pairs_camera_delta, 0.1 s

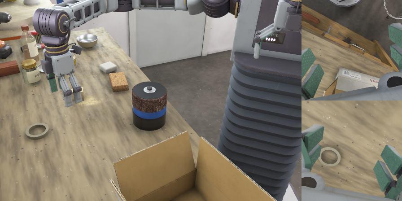R -265 -19 933, 0 83 56, 63 44 -64, 94. L 340 -109 779, -1 83 56, 94 21 -29, 112. Camera 645, 1 -83 -56

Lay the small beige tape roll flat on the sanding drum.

R: position x=-45 y=+32 z=+11 rotation rx=-0.1 ry=-0.4 rz=+0.6 | L: position x=+0 y=+0 z=+0
